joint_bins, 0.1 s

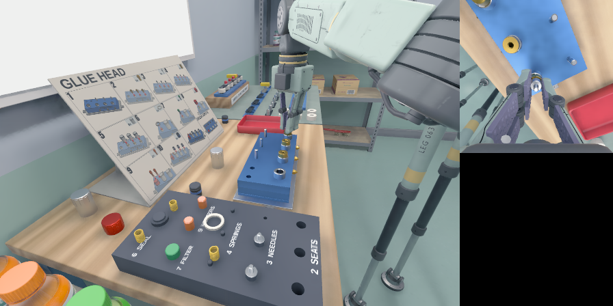R joints -9 109 71 117 -115 -97 -128, 453 -321 55, 0 0 -100, 26 -96 0, 14. Torso joints 587. Base. Camera 828 105 277, -37 -80 -48, -89 45 -6

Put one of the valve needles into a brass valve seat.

128 128 128 128 128 128 128 53 128 128 128 128
